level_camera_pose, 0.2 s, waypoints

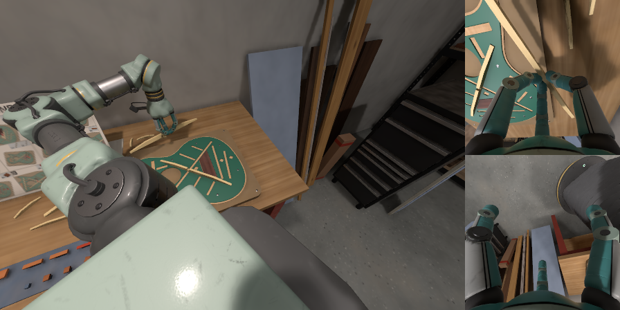R 430 311 -71, 0 100 0, -91 0 42, 142, tips 0 -82 147, 71 41 147, -71 41 147. L -278 444 509, -2 100 -5, -68 2 74, 4, tips 0 14 147, 7 -5 145, -6 -5 146. Base. Head 45 50. Camera 531, 0 77 64, 100 0 0
R608578232500600500409500542142t500500500i500500500m500500500 L431611377498600495432502574004t500500500i500500500m500500500 B500500500 E500500

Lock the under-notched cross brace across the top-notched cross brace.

L444612361499600491419505559000t500487494i495509496m506510495
